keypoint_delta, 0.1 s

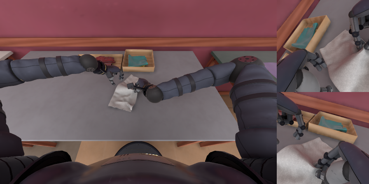R -16 465 354, -42 89 19, 11 -16 98, 0, tips 16 35 125, 24 50 125, 6 50 125, -10 43 56, -22 42 51. L -136 443 406, 2 100 0, -60 1 -80, 43, tips 15 -18 124, 24 -76 125, 6 -76 125, -10 -40 66, -21 -39 60. Base. Head 0 54. Camera 508, 0 81 58, 100 0 0

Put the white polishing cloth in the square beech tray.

R500500500t501521492i497491496m499491495r500500500l501500500 L514510492496500498499500507t500500500i500500500m500500500r499500500l500500500
